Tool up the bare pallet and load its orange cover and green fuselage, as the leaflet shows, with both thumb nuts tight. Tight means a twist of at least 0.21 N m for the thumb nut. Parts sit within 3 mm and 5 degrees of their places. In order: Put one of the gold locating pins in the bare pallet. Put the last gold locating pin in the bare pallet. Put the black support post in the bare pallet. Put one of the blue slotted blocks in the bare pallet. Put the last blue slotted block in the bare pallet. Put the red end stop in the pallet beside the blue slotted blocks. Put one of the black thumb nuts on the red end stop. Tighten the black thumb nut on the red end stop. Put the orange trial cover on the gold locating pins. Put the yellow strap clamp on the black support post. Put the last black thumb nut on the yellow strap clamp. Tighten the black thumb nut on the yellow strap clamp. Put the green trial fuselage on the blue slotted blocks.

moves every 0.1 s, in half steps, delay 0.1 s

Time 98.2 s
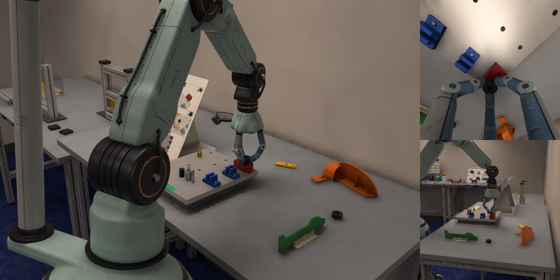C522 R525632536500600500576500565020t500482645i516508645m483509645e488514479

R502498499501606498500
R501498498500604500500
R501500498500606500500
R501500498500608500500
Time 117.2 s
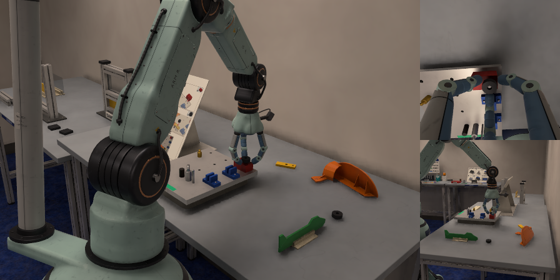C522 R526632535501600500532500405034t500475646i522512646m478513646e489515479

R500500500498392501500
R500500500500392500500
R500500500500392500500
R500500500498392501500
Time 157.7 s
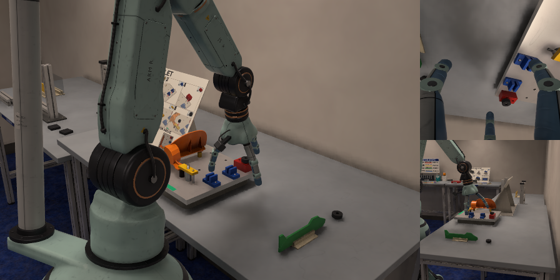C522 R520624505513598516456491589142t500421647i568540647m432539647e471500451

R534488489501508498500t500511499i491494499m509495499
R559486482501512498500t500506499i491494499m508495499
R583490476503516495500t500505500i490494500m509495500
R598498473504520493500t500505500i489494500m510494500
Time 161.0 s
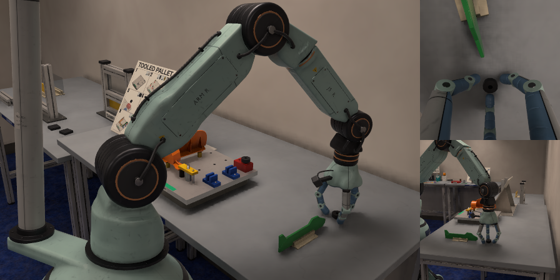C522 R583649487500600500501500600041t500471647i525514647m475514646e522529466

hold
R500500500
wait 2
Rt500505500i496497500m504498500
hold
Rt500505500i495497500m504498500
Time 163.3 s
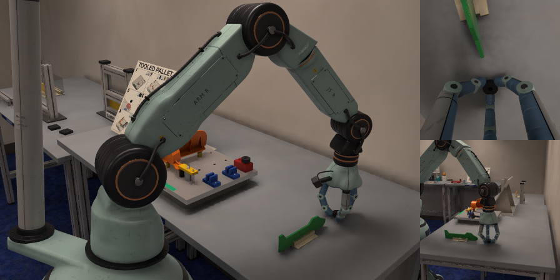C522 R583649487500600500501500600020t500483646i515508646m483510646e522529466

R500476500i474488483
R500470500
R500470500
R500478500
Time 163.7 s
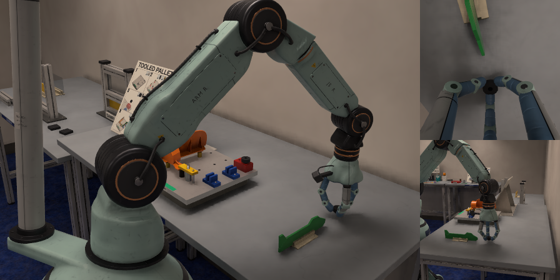C522 R583644487500600500501500600020t500483646i515508646m483510646e519526465

R500490500
hold
hold
R500500500
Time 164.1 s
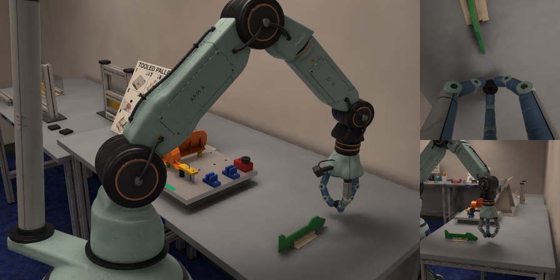C522 R583642487500600500501500600020t500483646i515508646m483510646e519525465

Ri474489484m525484483
hold
hold
R490490503501492496500
R477478506503482489500
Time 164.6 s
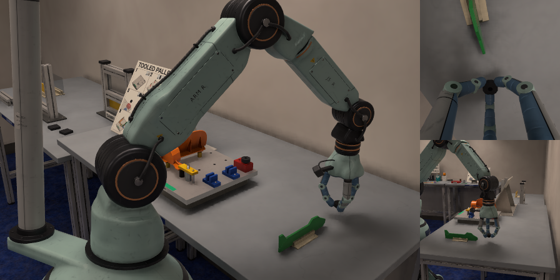C522 R582641488501600501499499600020t500483646i515509646m482510646e518524465

R452466513507466481500
R430456519510450477500
R411452524509438471500
R402454527504428470500
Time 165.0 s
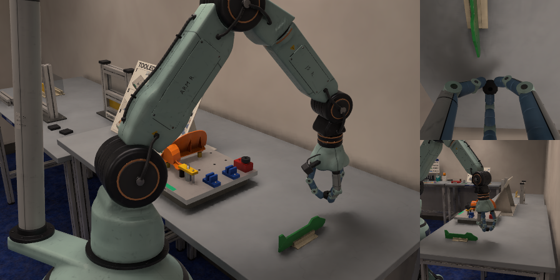C522 R569633492517598510464497593020t500483646i514509646m482510646e500511462

R392458531500422471500
R392462531498422476500
R394466531491422484500
R393470533485420490500
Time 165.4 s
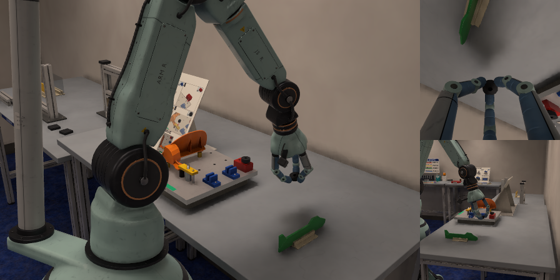C522 R548625498527594520423509563020t500483646i514508646m482509646e479501454

R393474533480420495500
R395476534476420502500
R393480535473418507500
R391484535473416509500
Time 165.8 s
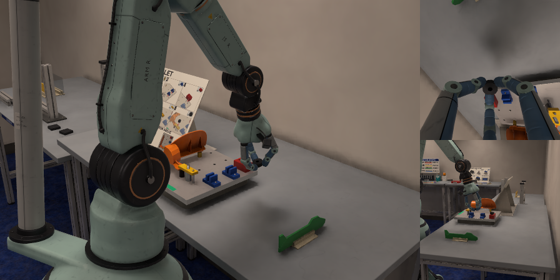C522 R525619505518597519402517506020t500483646i514508646m482509646e469499449

R391488535475416509500i475489484m527486483
R392494537477416508500
R394504537481418507500
R401512533483424507500
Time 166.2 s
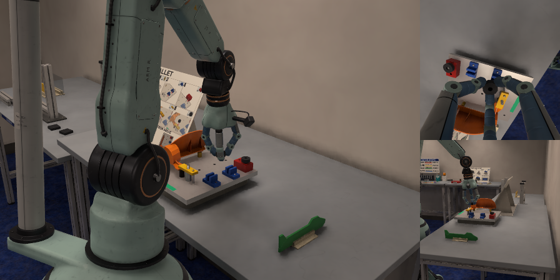C522 R498618513505600507422508438020t500484646i514508646m482510646e468499449

R416520527487436506500
R439528520491454506500
R466526511495474505500
R485518506497488503500
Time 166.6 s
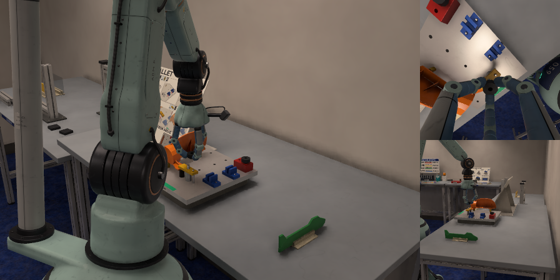C522 R484622518501600501449501414020t500484646i514508646m482510646e469500456

R497510503
hold
hold
hold
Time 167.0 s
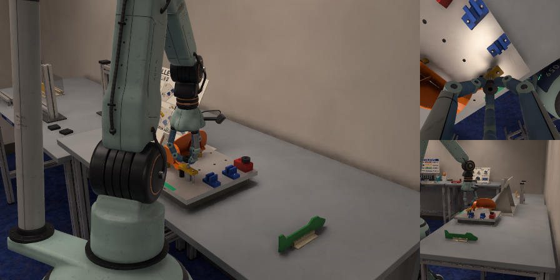C522 R483624518500600500451500413020t500484646i514508646m482510646e469501458

Rt499518490i474490484
hold
hold
R500500500501500502500
R502502499501500504500
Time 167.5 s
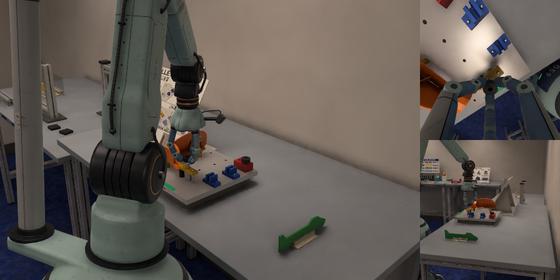C522 R483624518500600500451500413020t500484645i514509646m482510646e469501458

R504506499500500508500
R504508499501500510500
R504508499500500508500
R502508499t499517491m527486482
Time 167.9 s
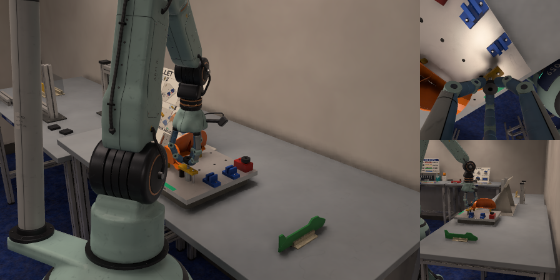C522 R484625518494600500451497413020t500484645i514509646m482510646e471501459

R500508500
R500510500
R500510500
R500510500
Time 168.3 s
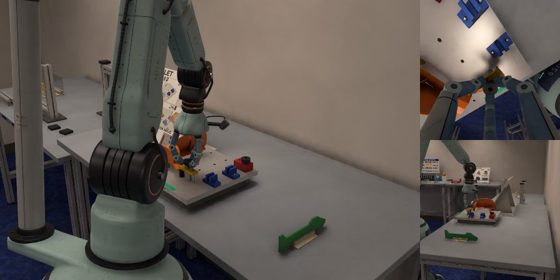C522 R484627518493600500451497413020t500484645i514509646m482510646e471502461

hold
hold
R498502501
hold
hold
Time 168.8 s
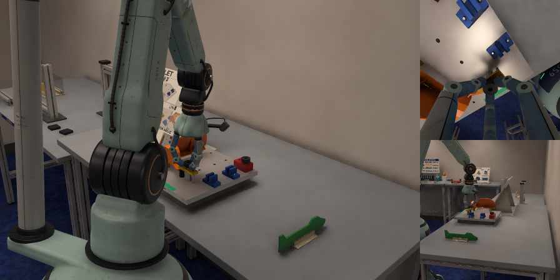C522 R484628518493600500451497413020t500484645i514509646m482510646e471502461

R499502498499544502500t499513494i480493489m523488486
R499502498496588501500t499509496i484496492m520490489
R500502500494606500500t499507497i486497494m517491490
R498502501492608500500t499505498i488498495m515492492
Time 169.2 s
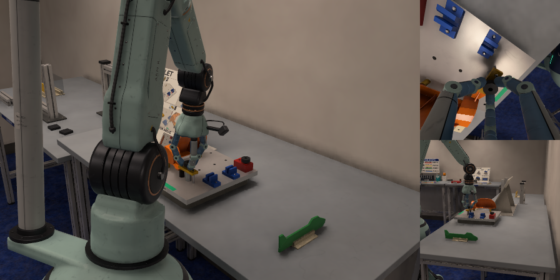C522 R484628518493600501410494457021t500484645i515509646m483511646e471502461

R498502501492606500500t499504499i488499496m513492493
R498502501493608498500t499504499i489499496
R499502502493608498500t499504499m512492494
R499502502494608500500i489499496m511493494
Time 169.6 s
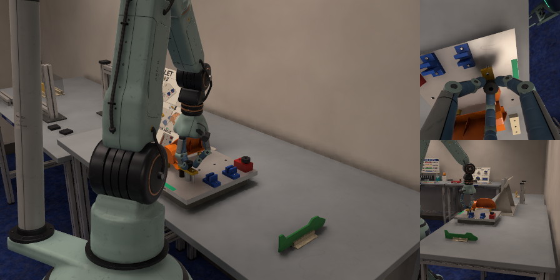C522 R484628517494600501403494525021t500483646i516509647m483511646e471502461

R501502502496608499500t499503499i490499497m509494496
R501502502496608499500i491500497m508494496
R501502502496608499500t500502499m506494497
R501502504496608499500i491500497m505494497
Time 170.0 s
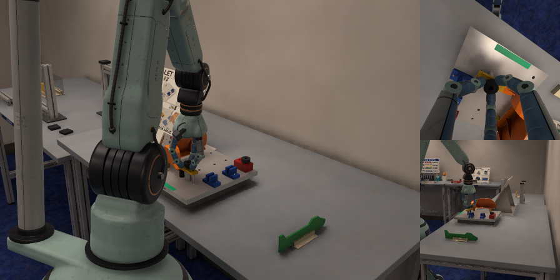C522 R484628517495600501451497587022t500483646i517509647m484512646e471502460

R501502504496608501500
R501502504498608501500m507494497
R502502501498608499500t500505498i489499496m508493496
R502500501496610499500t500506497i488499495m509493495
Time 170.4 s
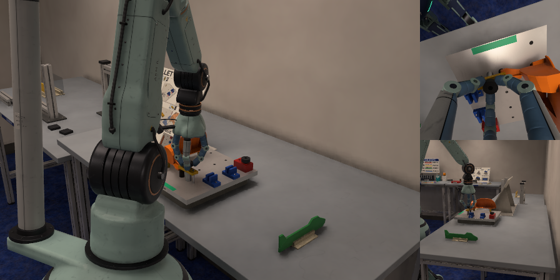C522 R483628517496600502530500595022t500482646i517508647m484510645e471502460

R502500501498606501500i487499495
R502500501498608499500
R502500499498610499500t500509497i485499494m511492494
R502500499498606501500t500511496i483497493m513491493
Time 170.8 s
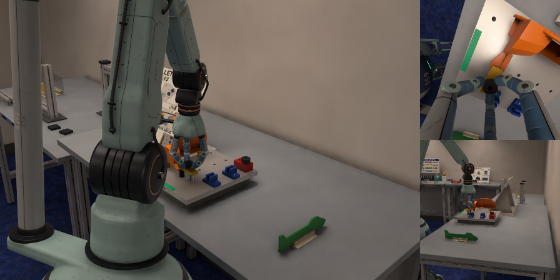C522 R483628518498600502589501545021t500481646i517508646m484510645e470502460

R502500499498608501500i482497493
R502500499498606501500i483498493m512491494
R501500498498606501500t500509496i485499494m511492494
R501500498498610501500t500507497i487500495m510493495
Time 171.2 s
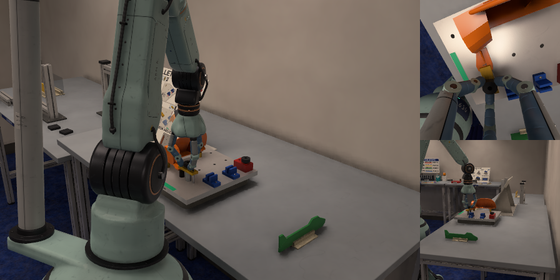C522 R483628518498600502591503459021t500482646i516508646m483509646e470501460

R501500496500610500500t500506498i489500496m509494496
R501500496500608500500t500505498i490500497m508495496
R499500496498608501500i491500497m507495497
R499500496498600501500t500505498i492500497m506496497
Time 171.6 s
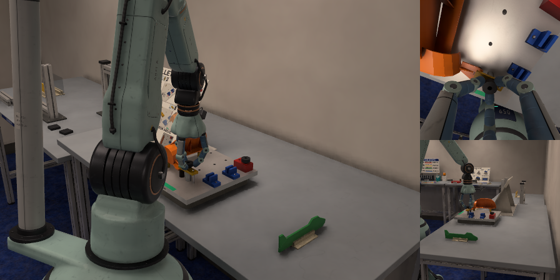C522 R483628518499600503543503410022t500481647i516508647m482509646e470501459

R499500496500566500500t500504498i493500497
Ri494501498m505497498
hold
Rt500506498i492500498m507496497
